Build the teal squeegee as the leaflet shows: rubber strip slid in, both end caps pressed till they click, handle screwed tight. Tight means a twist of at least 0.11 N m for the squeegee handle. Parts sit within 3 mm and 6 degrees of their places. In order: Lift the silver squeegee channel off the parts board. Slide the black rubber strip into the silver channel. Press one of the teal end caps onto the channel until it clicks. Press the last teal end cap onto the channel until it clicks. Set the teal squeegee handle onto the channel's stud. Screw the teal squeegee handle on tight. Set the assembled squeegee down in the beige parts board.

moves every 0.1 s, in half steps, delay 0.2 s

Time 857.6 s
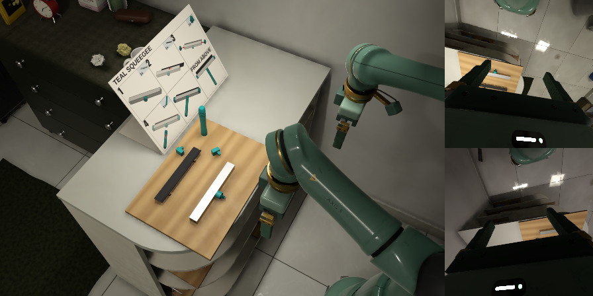C555 R572700406500600501451501413110e638640378 L523688344500600499452499412110e571635290

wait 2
R494500505504498501500
R486500510507494504500
R480498519511490505500e495498509
R471498527516488509500e493498508
R460496534522482511500e492498512
R450492541527476513500e490496518
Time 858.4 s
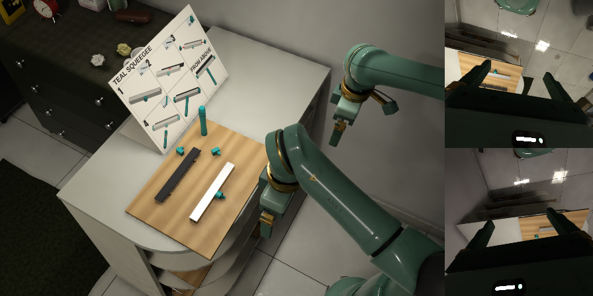C555 R568700409497600507456505410110e637640379 L523688344500600499452499412110e571635290

R439488548533472516500e489496522
R431482554538466518500e490494526
R423472558547458519500e489494528
R413462557553450519500e487492529
R406452554557444518500e486490531
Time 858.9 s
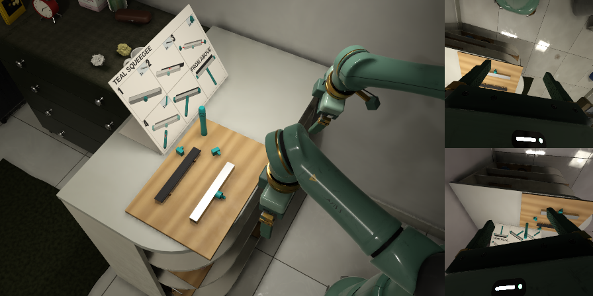C555 R551696423476591535481531407110e633638386 L523688344500600499452499412110e571635290

R398440546564436518500e485488535
R396432533571428516500e486486538
R393428513576422513500e488486538
R398428491579416510500e486484540
R405432468582410505500e487482542
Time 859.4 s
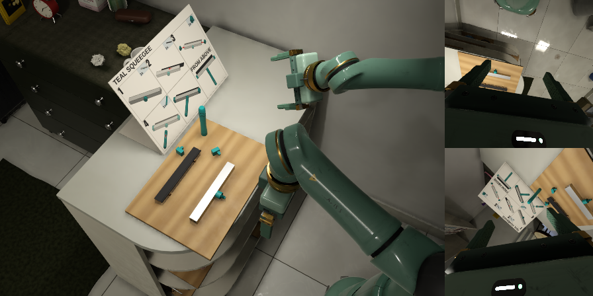C555 R527683433442561554518574435110e629635393 L523688344500600499452499412110e571635290

R419446445586406499500e487480542
R437468428589404496500e487478542
R459492416588402492500e487476542
R486518412586400487500
R511538418584400484500
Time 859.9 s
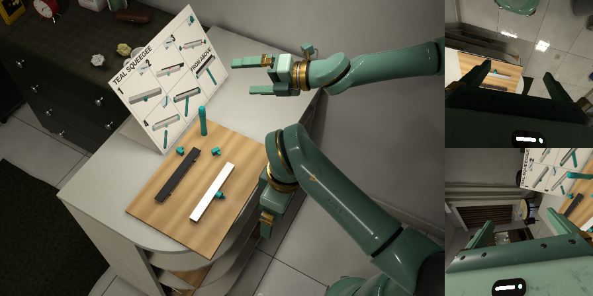C555 R505670422407529523535589529110e625630403 L523688344500600499452499412110e571635290

R527544433583400482500e481468540
R535540456582402479500e475462540
R545540485579406476500e469456540
R558546516575412473500e469454540
R570546545571420468500e472454537
